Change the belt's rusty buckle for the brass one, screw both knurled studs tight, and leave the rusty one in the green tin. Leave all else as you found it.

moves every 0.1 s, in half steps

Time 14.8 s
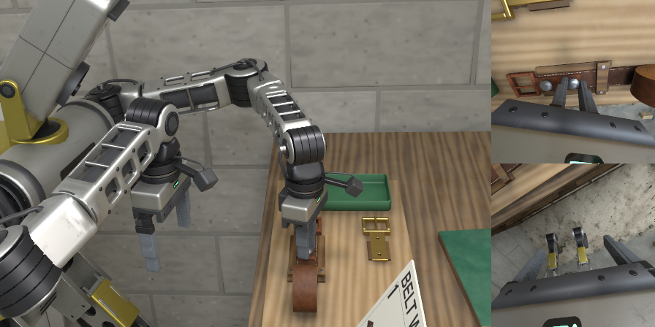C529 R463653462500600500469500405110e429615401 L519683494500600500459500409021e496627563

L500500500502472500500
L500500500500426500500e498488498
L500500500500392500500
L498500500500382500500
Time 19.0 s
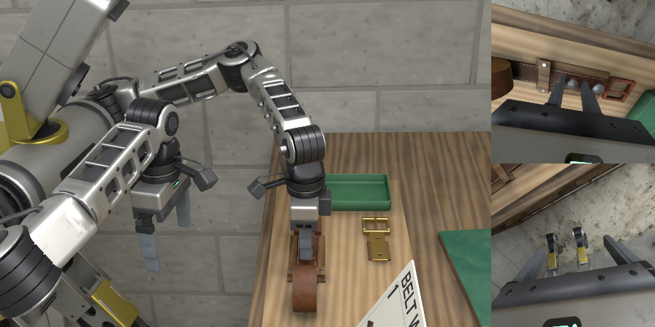C529 R463653462500600500469500405110e429615401 L519683494500600500523500597030e494617561

L500500498500618500500
L500502500500618500500
L500500500500618500500
L500500500500618500500
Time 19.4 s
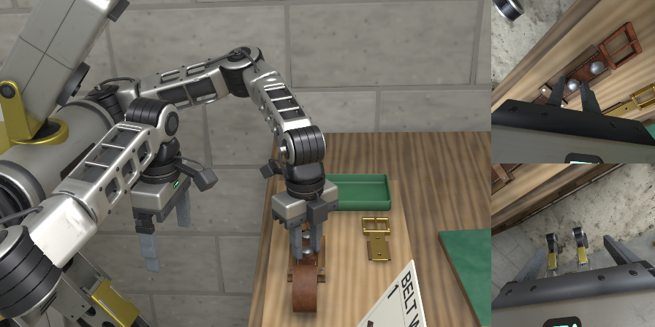C529 R463653462500600500469500405110e429615401 L519683494500600500590500543030e495621562

L500500502500618500500
L500500500500618500500e502506500
L500500500500616500500
L500500500500616500500
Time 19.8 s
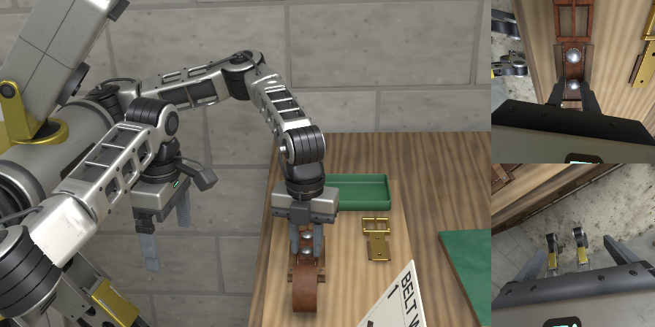C529 R463653462500600500469500405110e429615401 L519683494500600500590500457030e496623562

L500500500500618500500
L500500500500618500500
L500500500500618500500
L500500500500592500470
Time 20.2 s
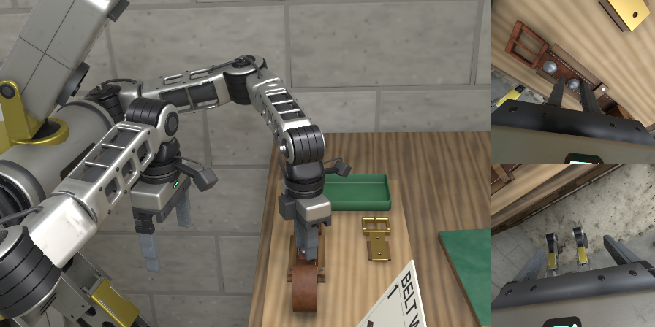C529 R463653462500600500469500405110e429615401 L519683494500600500524500403030e496626563

L500502500500546500500
hold
hold
L500500500500472500500e498488498
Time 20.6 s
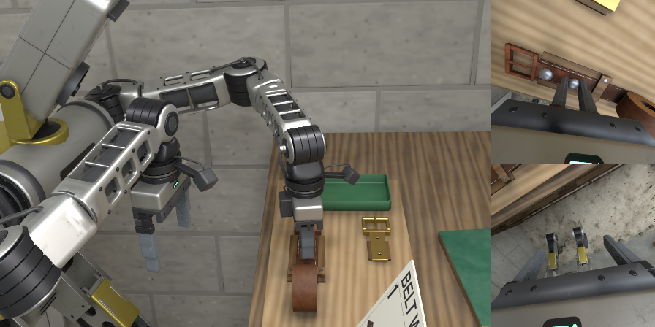C529 R463653462500600500469500405110e429615401 L519683494500600500504500400020e496626563

L500500500500426500500
L500500500500394500500
L500500502500384502500
L498500502500382502500
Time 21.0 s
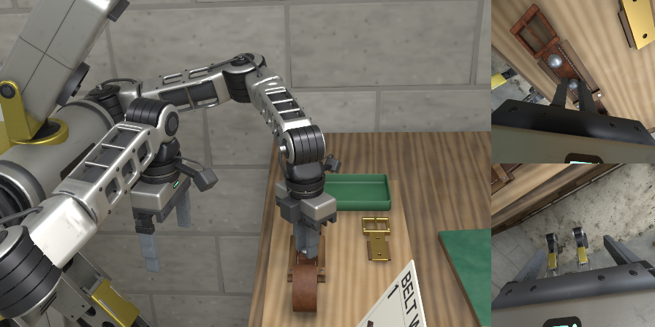C529 R463653462500600500469500405110e429615401 L519683494500600500567500426020e496624562

L498500502500380500500
L498500502500382500500
L498500502500382502500e496484498
L498500502500382502500
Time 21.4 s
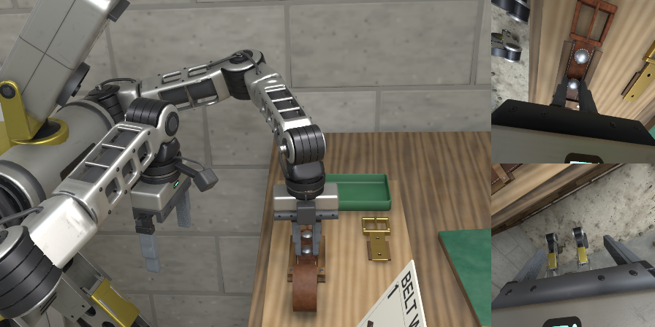C529 R463653462500600500469500405110e429615401 L519683494500600499600500505020e495621562

L498500502502382502500
L498500502500382502500
L498500502500382502500
L496500502500382502500
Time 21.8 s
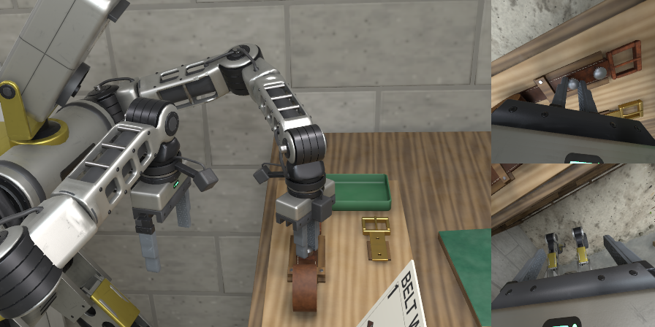C529 R463653462500600500469500405110e429615401 L519683494500600500567500574020e495619562

L496500500500382502500e494480495
L496500500500382502500
L496500500500382502500
L496500500500382500500
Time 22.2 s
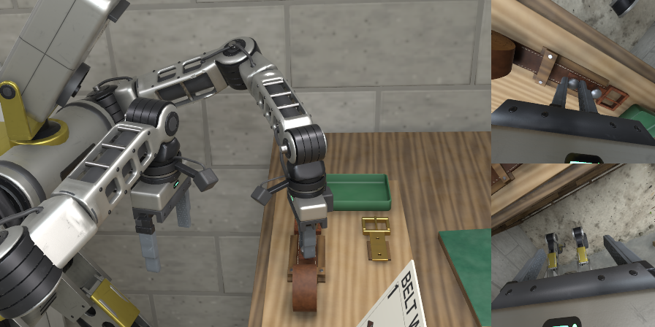C529 R463653462500600500469500405110e429615401 L519683494500600500474500597020e493615561

L496500500500382500500
L496500500500382502500
L496500498500382502500
L498496498500408500500
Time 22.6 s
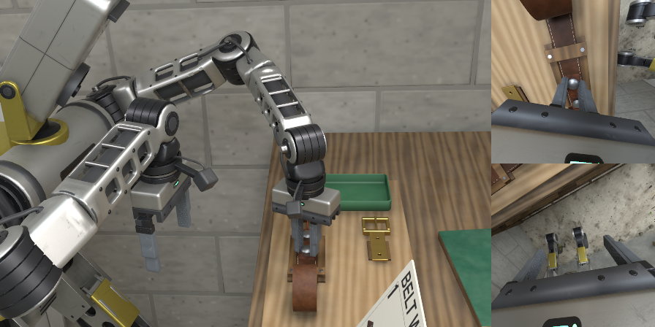C529 R463653462500600500469500405110e429615401 L519683494500600500409500541020e492612559

L498488498500456500500
L498486500
L498490500
L500498500500500500500
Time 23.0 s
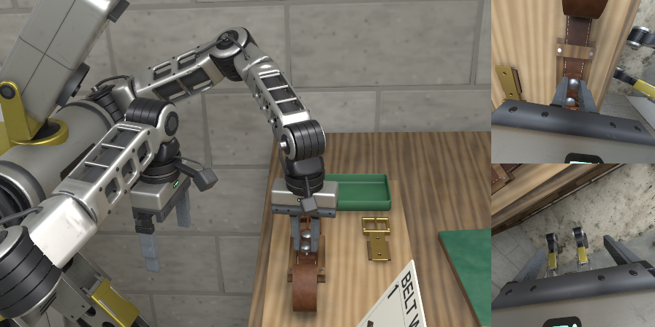C529 R463653462500600500469500405110e429615401 L519681494500600500402500522020e491610559

L500500500
hold
hold
L510496495500516500500
L519492490500536500500
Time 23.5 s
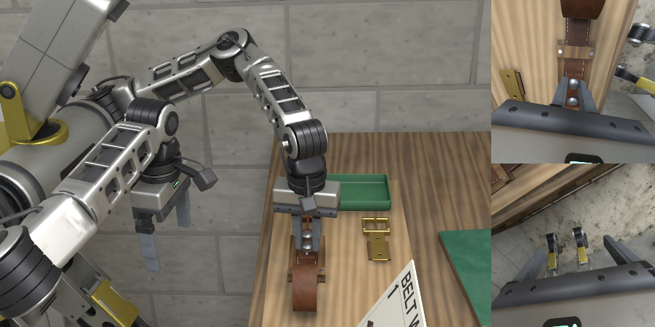C529 R463653462500600500469500405110e429615401 L520681494500600500404500526020e491610559

L523494488500564500500
L523496490500586500500e505516486
L525500490500598500500e505518486
L525500490500602500500e505520486
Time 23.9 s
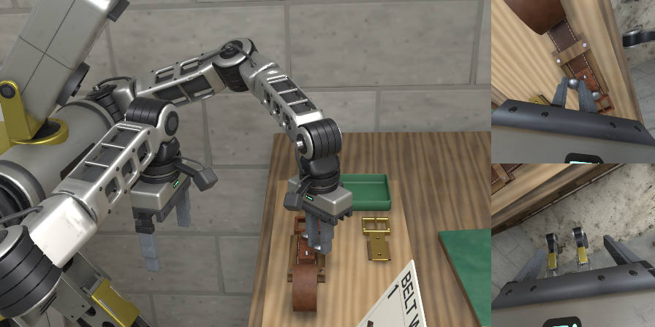C529 R463653462500600500469500405110e429615401 L525680491500600500442500582020e493614555

L523502492500602500500
L521500492500600500500
L521500490498600498500
L521504492498602500500
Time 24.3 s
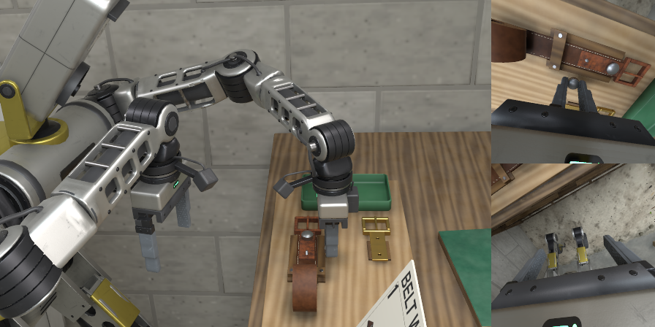C529 R463653462500600500469500405110e429615401 L530680490500600500505500600020e494619552

L521506492500602500500
L519508492500598500500
L517512493500582498500
L514516495500562498500
